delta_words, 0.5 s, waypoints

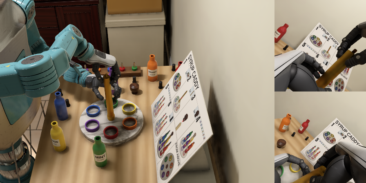R -137 816 1052, 1 100 0, 99 -1 13, 16, tips 16 29 124, 22 59 125, 4 61 126. L -140 893 1053, 27 5 -96, -96 0 -28, 36, tips 15 -21 124, 21 -72 125, 4 -72 125. Base. Camera 1026, -2 64 77, 100 4 0

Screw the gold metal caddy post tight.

R left 2 down 1 cw 21 close 15t502517495i499488496m501491496 L up 1 open 1t500500500i500500500m500500500 B500500500
